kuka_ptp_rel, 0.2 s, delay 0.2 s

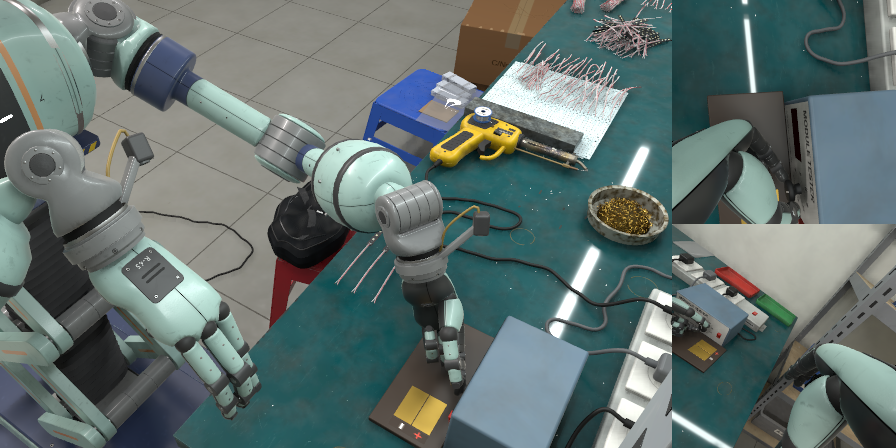R joints 95 34 -68 104 -116 98 -118, 574 -119 222, 0 0 -100, 100 0 0, 96, tips 15 -12 123, 21 106 124, 4 106 125, -13 107 122. L joints 62 16 -37 67 44 -80 145, 761 107 46, 58 -70 -41, 0 -50 86, 14, tips 15 -28 124, 15 -68 125, 7 -45 63, -10 -43 56. Torso joints 214. Camera 864 -325 711, -40 60 -69, 84 55 0

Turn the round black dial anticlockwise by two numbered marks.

L: PTP_REL {A1 -0.22, A2 0.40, A3 0.16, A4 0.86, A5 0.10, A6 -0.42, A7 0.19}
L: GRIP(16.8)
L: SET_index({index_x 0.0, index_y 1.4, index_z 0.1})
L: SET_middle({middle_x -1.0, middle_y 0.2, middle_z 5.0})
L: SET_ring({ring_x 0.0, ring_y -0.1, ring_z 1.2})
